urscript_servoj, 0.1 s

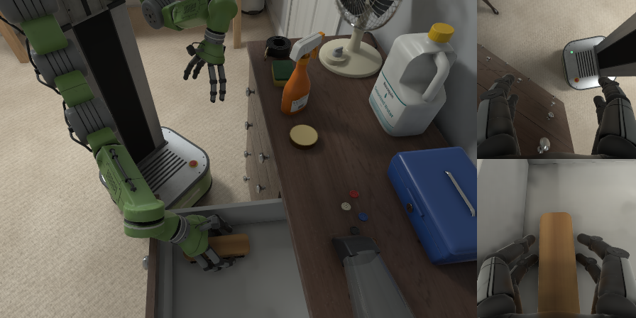R joints 18 14 37 42 61 -90 51, 672 -240 731, 45 43 -78, 70 -72 0, 65, tips 19 -40 146, 18 41 146, -18 40 147, -18 -40 147. L joints -2 -61 85 95 131 164 107, 309 98 846, -4 -37 -93, -98 20 -3, 126, tips 18 74 147, 18 -74 147, -18 -74 147, -18 74 147. Torso joints 600. Camera 887 -457 1505, -37 48 -80, 79 62 0
servoj([0.3055, 0.2462, 0.6543, 0.7296, 1.0636, -1.5700, 0.8921]) # right
rq_move(124) # right
set_thumb([0.019, -0.040, 0.146]) # right
set_index([0.018, 0.041, 0.146]) # right
set_middle([-0.018, 0.040, 0.147]) # right
set_ring([-0.018, -0.040, 0.147]) # right
servoj([-0.0266, -1.0723, 1.4846, 1.6549, 2.2785, 2.8638, 1.8700]) # left
rq_move(0) # left
set_thumb([0.018, 0.074, 0.147]) # left
set_index([0.018, -0.074, 0.147]) # left
set_middle([-0.018, -0.074, 0.147]) # left
set_ring([-0.018, 0.074, 0.147]) # left
set_torso([0.600])

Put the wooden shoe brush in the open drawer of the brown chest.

servoj([0.2635, 0.2864, 0.7120, 0.6980, 0.9970, -1.6728, 1.0242]) # right
rq_move(125) # right
set_index([0.018, 0.040, 0.146]) # right
